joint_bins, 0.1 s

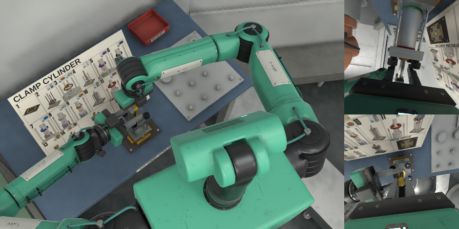R joints 73 18 -82 107 -105 97 76, 480 16 197, 0 0 -100, 21 -98 0, 19. L joints 52 50 -90 115 -7 6 61, 479 20 158, 25 -94 -21, 97 26 0, 34. Torso joints 762. Base. Camera -90 230 1436, 36 -22 -91, -46 -89 4

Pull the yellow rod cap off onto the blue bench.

128 128 128 128 128 128 128 37 128 127 128 128 128 128 128 79 128 128 128 128
